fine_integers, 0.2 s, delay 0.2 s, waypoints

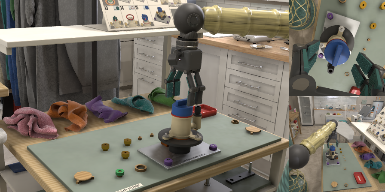R 610 -229 193, 0 0 -100, 98 -18 0, 84. Camera -42 660 533, 64 -71 -30, -73 -68 3
61046,-22937,19309,24124,20067,53,8408

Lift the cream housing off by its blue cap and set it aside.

60996,-22894,16347,24119,20141,46,8410
